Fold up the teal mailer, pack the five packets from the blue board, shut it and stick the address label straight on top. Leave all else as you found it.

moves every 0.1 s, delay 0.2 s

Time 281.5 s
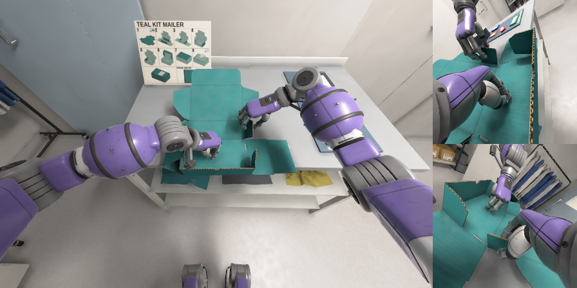C554 R531608348484598512402485489021t515528625i521564625m504564625r487565622e581574279 L495621324498600505419501442000t515453622i523453624m506453624r490457556e409570275 E500554

Rt500506500i500495500m500495500r500495500
Rt500506500i500495500m500495500r500495500
Rt500506500i500495500m500495500r500495500
Rt500506500i500495500m500495500r500495500
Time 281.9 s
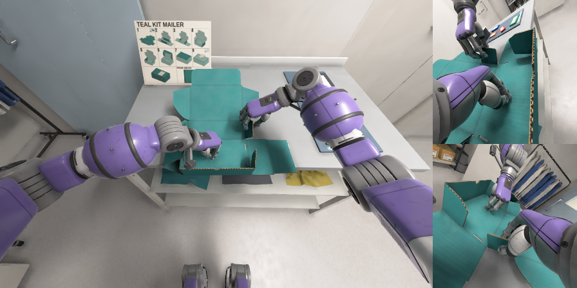C554 R531608348484598512402485489009t515534625i521558625m504558625r487559622e581574279 L495621324498600505419501442000t515453622i523453624m506453624r490457556e409570275 E500554

Rt500506500i500495500m500495500r500495500
Rt500504499i500497500m500499500r500495500
Rt501509496i500496498m500498498r500495500
Rt502516493i499492496m500496497r500497499
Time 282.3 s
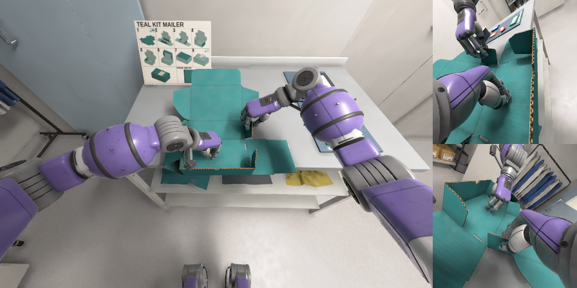C554 R531608348484598512402485489000t515538625i521554626m504554626r487554622e581574279 L495621324498600505419501442000t515453622i523453624m506453624r490457556e409570275 E500554

Rt502521491i499490495m500495497r501496498
Rr501495498
Rt502519492
Rr501496498
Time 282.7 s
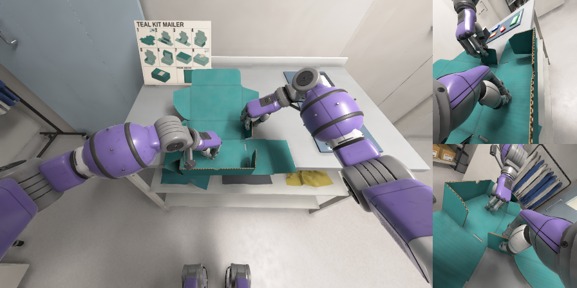C554 R531608348484598512402485489000t515540624i521553625m504554625r487553622e581574279 L495621324498600505419501442000t515453622i523453624m506453624r490457556e409570275 E500554

Rr501495498
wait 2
R497499496501503495500
R494498491502506490500
R493499488502508489500
R494500488502508491500
R493501488503509492500
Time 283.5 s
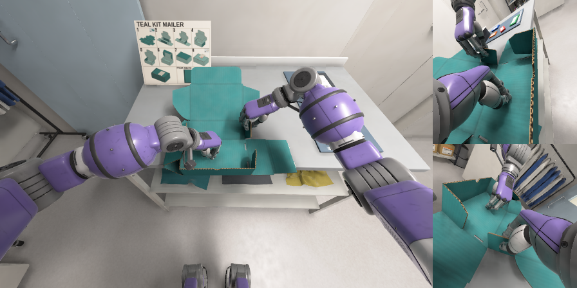C554 R530607345496599516400496496000t515540624i521553625m504553624r487553622e583575277 L495621324498600504419501442000t515453622i523453624m506453624r490457556e409570275 E500554

R493503488504511492500
R493504488505513493500
R493505488505514495500
R493506490504515497500
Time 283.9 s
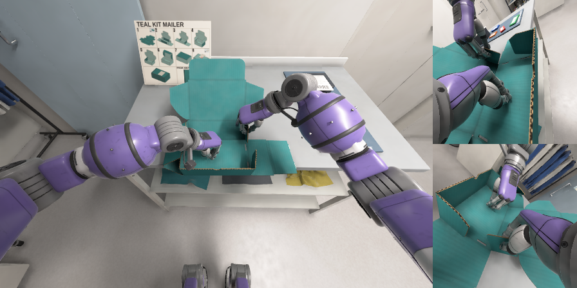C554 R528608341508597521401506509000t514540624i521553625m504553624r487553622e586578272 L495621323498600504419501442000t515453622i523453624m506453624r490457556e409570275 E500554

R493507491504516498500
R493507493505516499500
R493507494506516500500
R494508494507515500500t504519492m500497499r501494497
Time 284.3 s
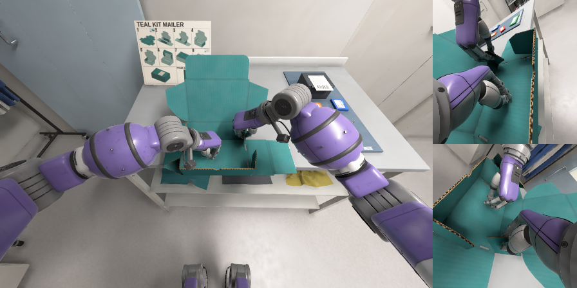C554 R525609338518595526405509531000t514540624i521553625m504553624r487553622e585583266 L495621324498600504419501442000t515453622i523453624m506453624r490457556e409570275 E500554

R494508495507514501500
R496506497504509501500
R499504498501504500500
hold
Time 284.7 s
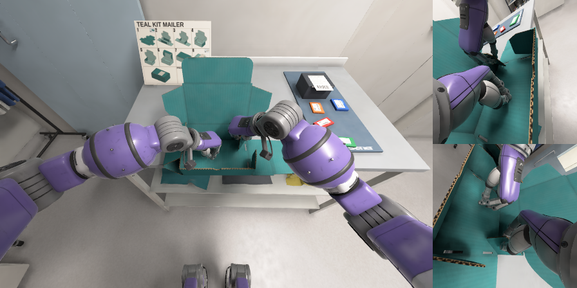C554 R523611336523592532414504551000t514540624i521553625m504553624r487553622e583588261 L495621324498600505419501442000t515453622i523453624m506453624r490457556e409570275 E500554

Rt505519493r501495498
Rt506523490i499489495m501495498r501494497
Rt508534482i499482491m501491496r501493496
R500503500t508537478i499479489m501490495r501492496
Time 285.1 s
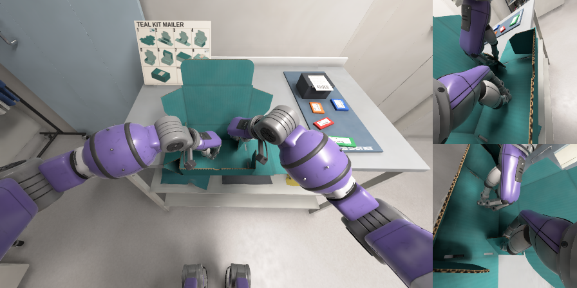C554 R523611336524592532414504551000t514540624i521553625m504553625r488553622e583588261 L495621324498600504419501442000t515453622i523453624m506453624r490457556e409570275 E500554

Rt508537478r501493496
hold
hold
R500505498503501501500
